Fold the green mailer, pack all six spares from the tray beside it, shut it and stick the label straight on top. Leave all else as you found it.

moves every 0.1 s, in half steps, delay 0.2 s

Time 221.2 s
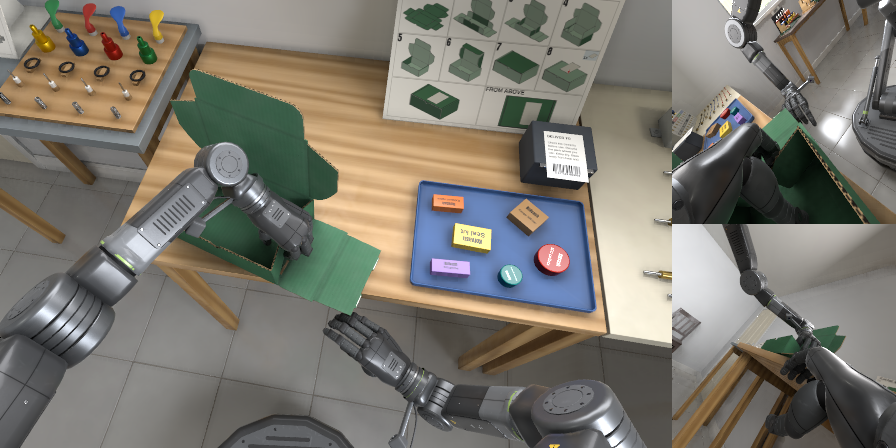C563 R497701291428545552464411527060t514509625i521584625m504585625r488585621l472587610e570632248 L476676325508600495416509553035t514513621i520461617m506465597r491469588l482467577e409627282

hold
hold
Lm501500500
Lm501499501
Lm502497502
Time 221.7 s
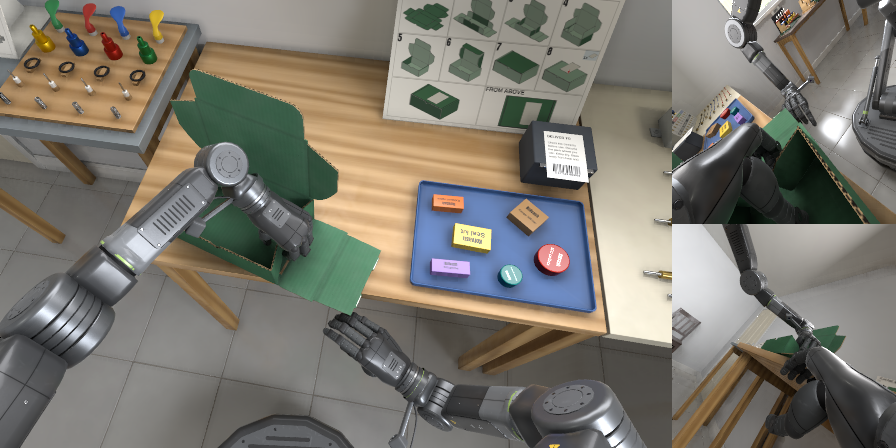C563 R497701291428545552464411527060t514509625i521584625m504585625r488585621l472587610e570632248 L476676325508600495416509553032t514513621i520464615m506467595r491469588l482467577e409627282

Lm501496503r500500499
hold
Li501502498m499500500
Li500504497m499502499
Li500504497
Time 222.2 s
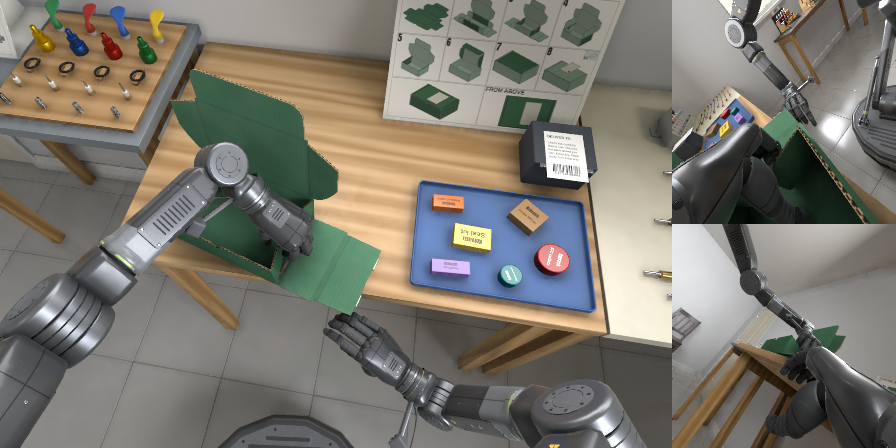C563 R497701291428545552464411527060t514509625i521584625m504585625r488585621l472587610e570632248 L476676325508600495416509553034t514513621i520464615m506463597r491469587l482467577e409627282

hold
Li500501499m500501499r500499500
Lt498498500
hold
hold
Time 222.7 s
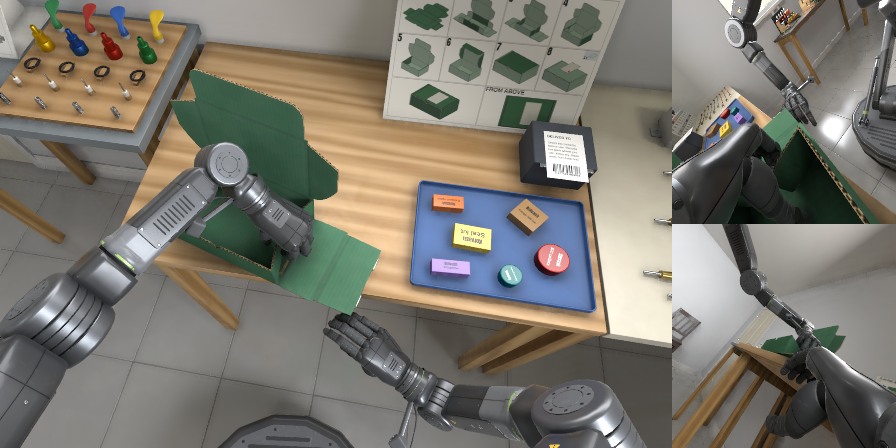C563 R497701291428545552464411527060t514509625i521584625m504585625r488585621l472587610e570632248 L476676325508600495416509553032t514513621i520467613m506466596r491468587l482467577e409627282

L497502498
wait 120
Lt499499500
Lt501500500
Lt500501500i500499500m500499500r500499500
Lt500502500i500498501m500498501r500498501l499499501
Lt500503500i500497501m500497501
Li500495502m500496504r499497504l498497504
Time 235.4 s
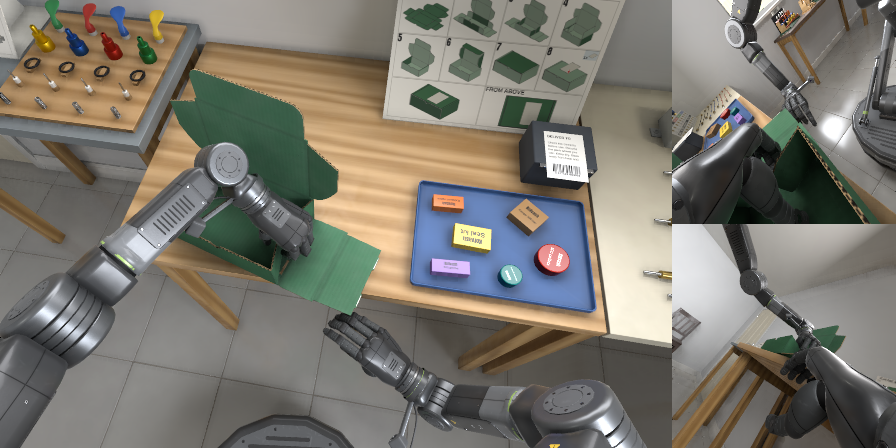C563 R497701291428545552464411527060t514509625i521584625m504585625r488585621l472587610e570632248 L476676324508600495416509553033t514513621i520466613m506465596r491468587l482467577e409627282

Lt500502500i500477508m499477519r498481521l495478525
Lt501499501i500456510m499464523r497465528l494464531
Lt501497502i501450508m499461520r498458524l493457524
Lm500473510r499462513l497467507
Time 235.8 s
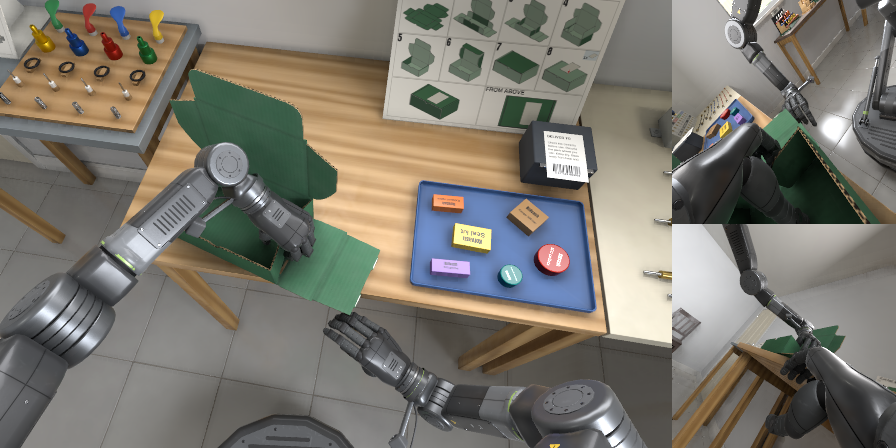C563 R497701291428545552464411527060t514509625i521584625m504585625r488585621l472587610e570632248 L476676324508600495416510553050t515516621i520450619m505451610r489456603l478455596e409627282

Lt501496502i501484501m500480504r500480504l498476498
Lt501495501m500486501r500487501l500488497
Lr500492500l499492498
Ll499496498
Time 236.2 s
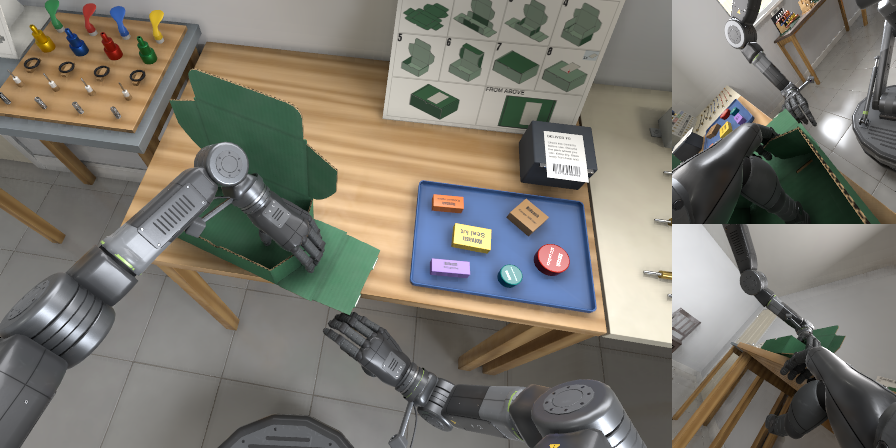C563 R497701291428545552464411527060t514509625i521584625m504585625r488585621l472587610e570632248 L476676325508600495416509553089t515514623i521406625m504413625r488413621l473410609e409627282

L500494496t501495502m500498501r500497500l499497499
L503482495499498497500t501494502
L506462494502496497500r500499500
L505444496505494496500t500499500
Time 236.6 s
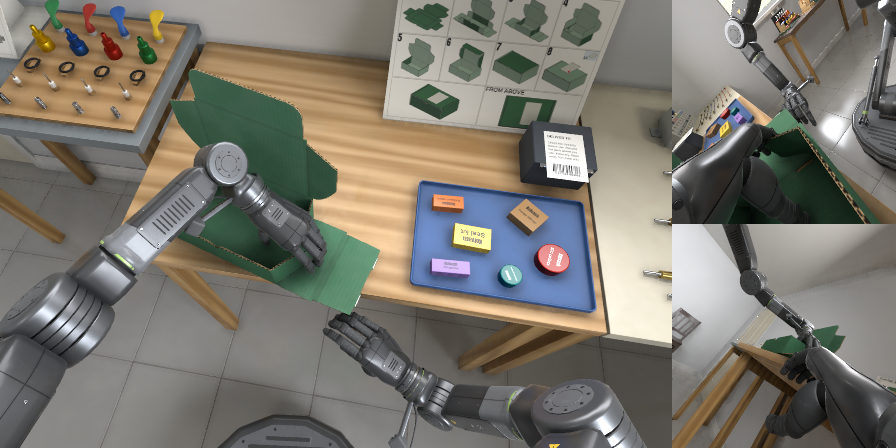C563 R497701291428545552464411527060t514509625i521584625m504585625r488585621l472587610e570632248 L476676324508600495416509553090t515511623i521406626m504406625r488406621l473406608e408627282

L496428500505494496500t499504499
L483418504504492498500
L470426509504492498500e462474511
L460454514503490499500
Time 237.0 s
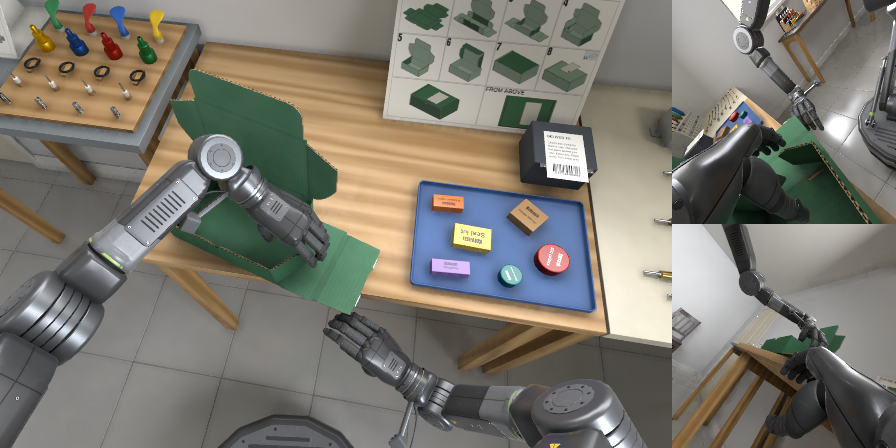C563 R497701291428545552464411527060t514509625i521584625m504585625r488585621l472587610e570632248 L477665324510599498414510550090t515511623i521406626m504406626r488405621l472405607e403625283

L445486522503490502500t500499501
L432502528503490502500t500497501
L421512530504490505500t500496501
L421518530504490505500t500496501
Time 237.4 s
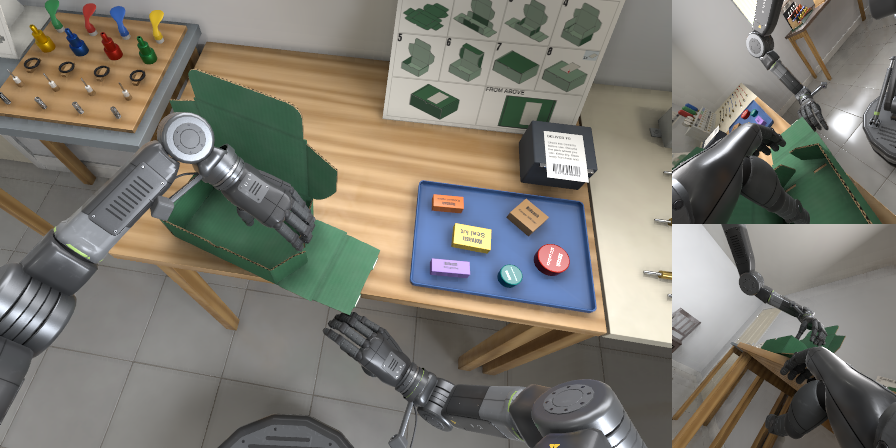C563 R497701291428545552464411527060t514509625i521584625m504585625r488585621l472587610e570632248 L468657328510600501411508545090t515511623i521406626m504406626r488405621l472405607e394623283

L424524529504492505500t500496501
L422530528505494503500t500496500
L426540526505496503500t500496500
L433548523505496503500t500496500
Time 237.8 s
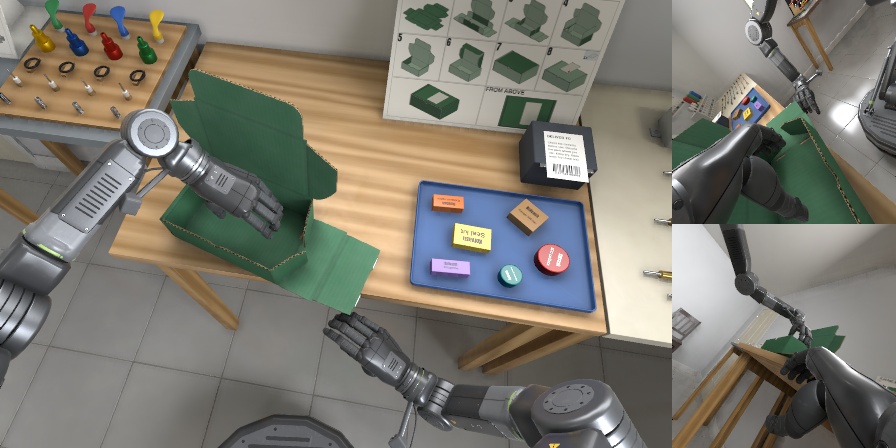C563 R497701291428545552464411527060t514509625i521584625m504585625r488585621l472587610e570632248 L453661335507600504408505539085t515506625i521406626m504406626r488405621l472405607e387623282

L451554516502496504500
L472554510t500498500
L491548503
L497538498
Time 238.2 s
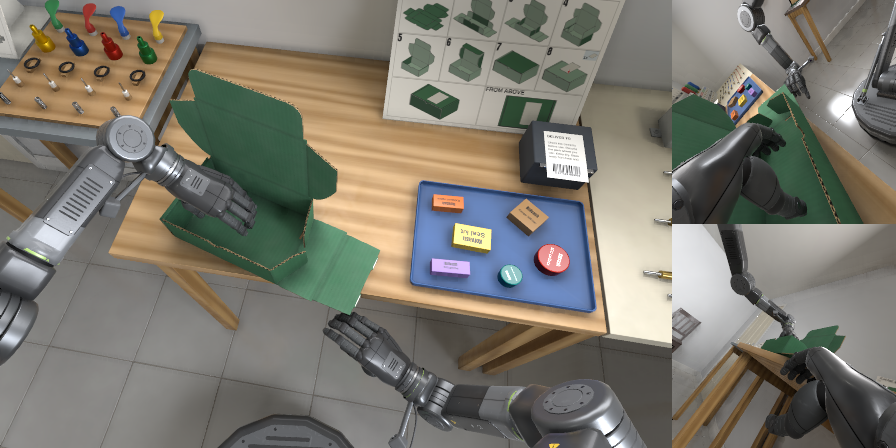C563 R497701291428545552464411527060t514509625i521584625m504585625r488585621l472587610e570632248 L442671340505600507407502537081t515502625i521406626m504406626r488405621l472405607e385626280

L498524496
L497514498
hold
R497498501 L496512500t500497501
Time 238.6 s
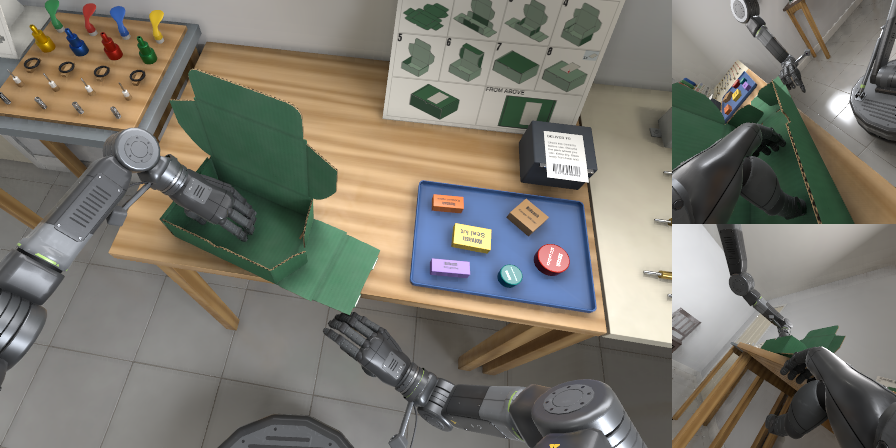C563 R497701291428545552464411527060t514509625i521584625m504585625r488585621l472587610e570632248 L441677340504600507407501537081t515501624i521406626m504406626r488405621l472405607e386627280

Lt500492501i500503500m500502500
L496510500t500490501
L498496499t500495501i500500501m500499500r500497500l500497499e494494501
L504478498498502496500t500505500i500494500m500492500r500493500l500494497
L515454495497502493500t500512498i500492499m500488499r500493500l500492496
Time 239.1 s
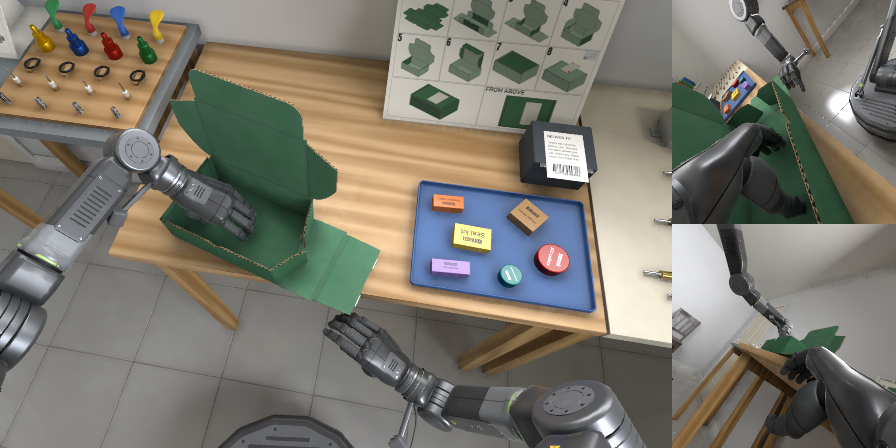C563 R497701291428545552464411527060t514509625i521584625m504585625r488585621l472587610e570632248 L441676340504600507407501537079t515500625i521406626m504406626r488405621l472405607e386627280

L525434490495502492500t500513498i500490498m500490500r500493500l500493496
L536434485494504491500t500508498r500494500
L544444480490506489500
L554456475490508486500
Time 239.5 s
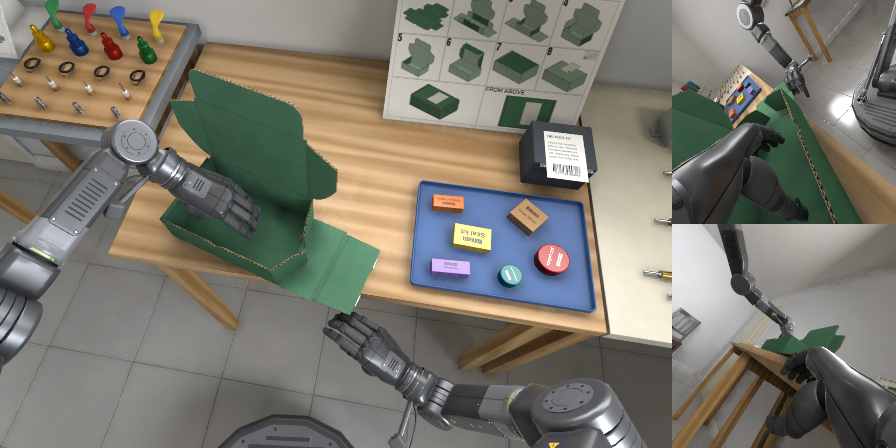C563 R497701291428545552464411527060t514509625i521584625m504585625r488585621l472587610e570632248 L445668339507600505408505538096t515511623i521395625m504394625r488396622l472398603e386624281

L564460470489508484500
L572468466489508484500
L576480463489508484500
L580494464488508485500
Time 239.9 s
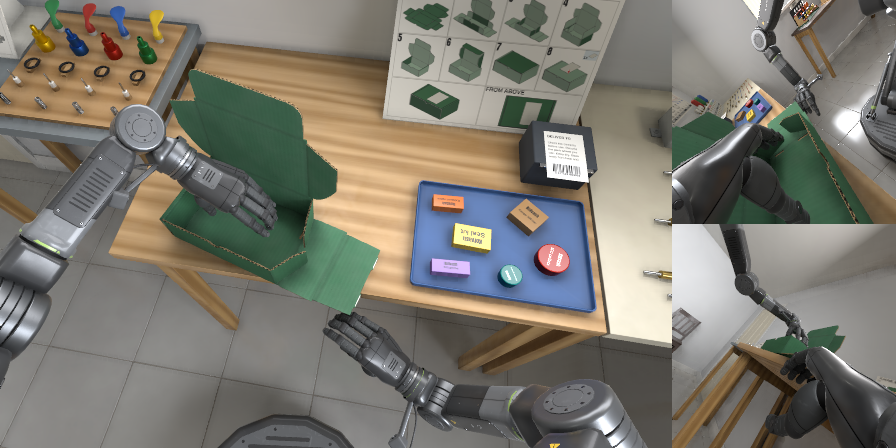C563 R497701291428545552464411527060t514509625i521584625m504585625r488585621l472587610e570632248 L456659334517599497411516542096t515512623i521394624m504394626r488393622l473398604e392624283

L582510465486512484500
L569526471487512487500
L548536481489510488500
L519546493
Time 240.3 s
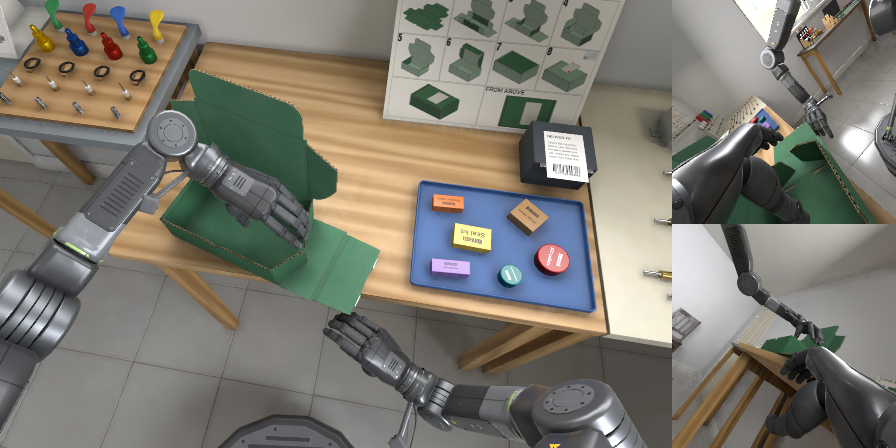C563 R497701291428545552464411527060t514509625i521584625m504585625r488585621l472587610e570632248 L472659327526596487416529546096t515512623i521394624m504394626r488393622l473398604e403626282

L500552500498502496500
L488552504
L488540504
L489522502
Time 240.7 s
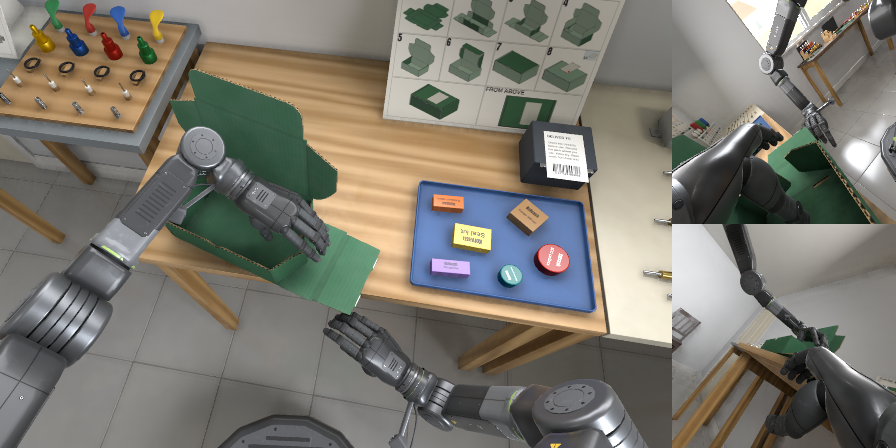C563 R497701291428545552464411527060t514509625i521584625m504585625r488585621l472587610e570632248 L477669325529594482419534547096t515512623i521394624m504394626r488393622l473398604e409627281

hold
hold
hold
Li500501500m500507499r500505500l499505502
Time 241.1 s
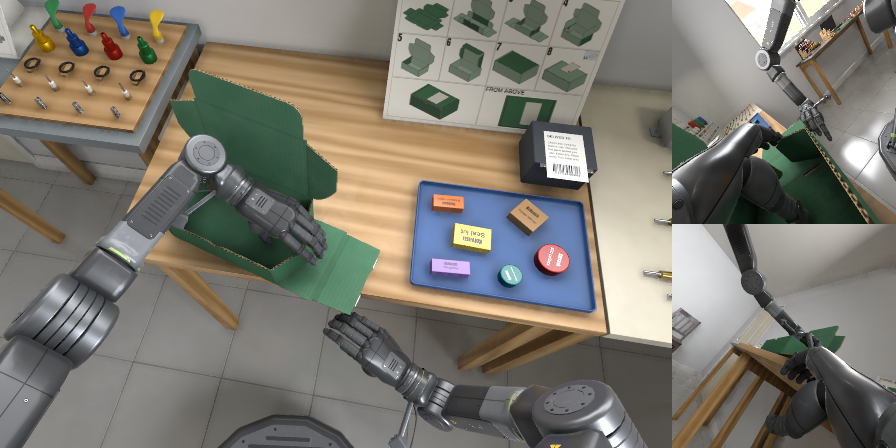C563 R497701291428545552464411527060t514509625i521584625m504585625r488585621l472587610e570632248 L475672326529594483419534548096t515511623i521394624m504394626r488393622l473398604e410627282

L497506498i501504501m500516501r500513502l497507504
Li501516504m499516501r498516503l496514506
Li503516503m498511502r496516502l497514505
Li502516503m499514500r497516500l498515504
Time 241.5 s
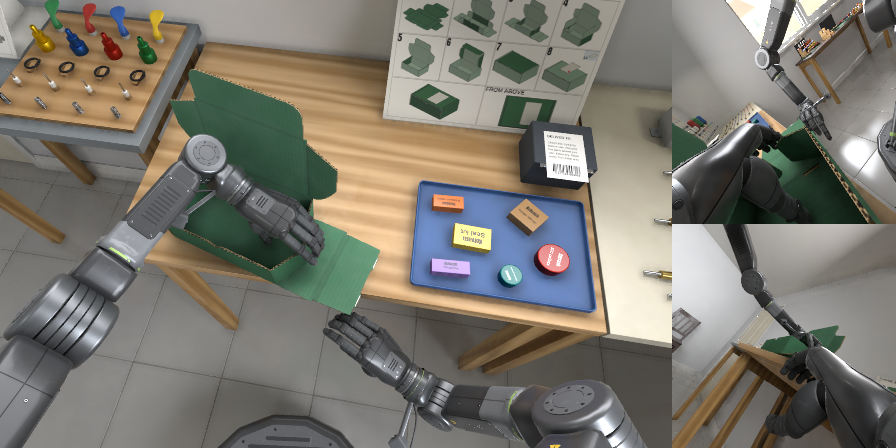C563 R497701291428545552464411527060t514509625i521584625m504585625r488585621l472587610e570632248 L475672326528594483419533548092t516511623i522400626m504408626r487405623l470407608e410627282

Li502517501m500514499r500516499l499515503
Li500516500m500514499r501516498l500515501
Li499516499m500512499r502515497l501515500
Li498516498m501511499r502515496l502514499
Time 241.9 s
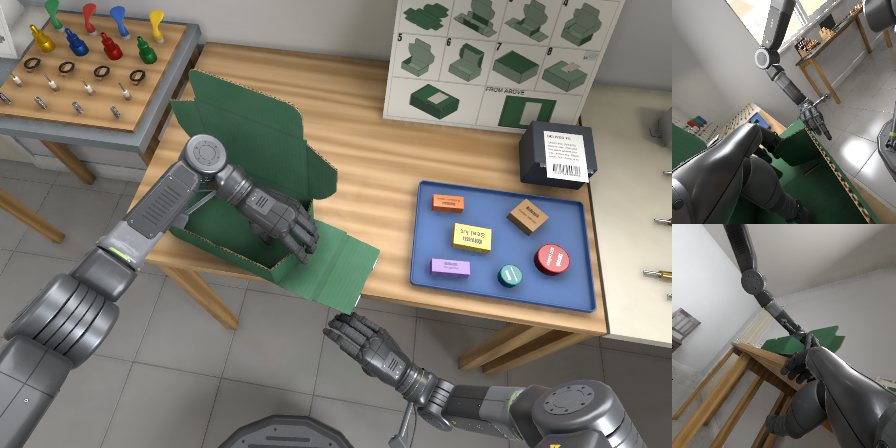C563 R497701291428545552464411527060t514509625i521584625m504585625r488585621l472587610e570632248 L475672326528594483419533548072t516511623i524423629m503424626r485426623l468428613e410627282

Li498516497m501512498r502514496l503514498
Li498515496m501511498r502512496l505513497
Li498515495m500511497r502511496l505509497
Li498515494m500511497r501510497l504502498
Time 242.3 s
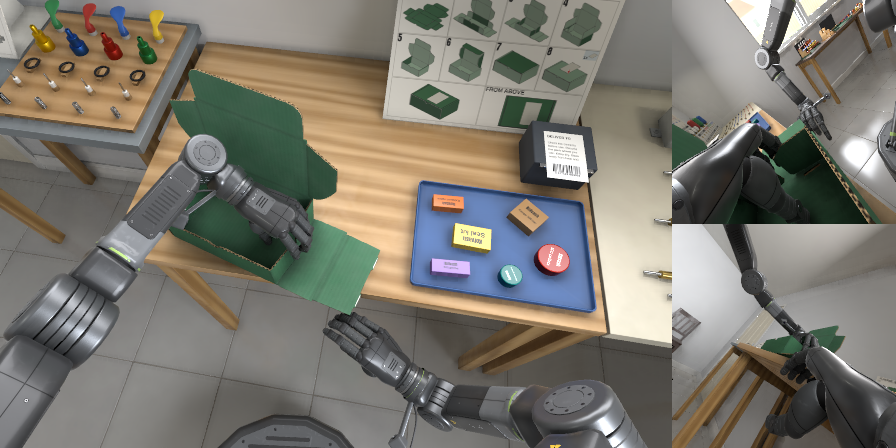C563 R497701291428545552464411527060t514509625i521584625m504585625r488585621l472587610e570632248 L475672326528594483419533548055t516511623i522443625m504439624r487444618l471446611e410627282

Li499514493m500509497l501496500
Li499512493l500494500
Li500507495l500498499
Li500500498r501501499l500502498
